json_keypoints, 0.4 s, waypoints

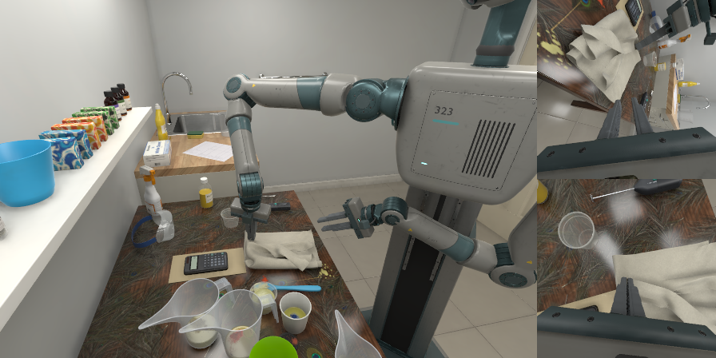R 223 -545 844, -19 -16 -97, -33 94 -9, 2. L 66 -334 888, 0 -84 -54, 0 -54 84, 24. Camera 862 -38 1508, -73 -50 -46, -56 83 0
{"right": {"points": [246.3, -526.4, 960.2, 227.0, -556.0, 845.0, 219.6, -534.9, 843.0]}, "left": {"points": [66.4, -232.6, 952.7, 66.2, -345.6, 906.7, 66.3, -321.7, 869.3]}}

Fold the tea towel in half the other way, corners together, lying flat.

{"right": {"points": [237.9, -542.1, 955.4, 214.7, -581.3, 843.6, 203.6, -558.5, 840.8]}, "left": {"points": [66.5, -232.4, 952.7, 66.4, -345.5, 906.7, 66.4, -321.5, 869.3]}}
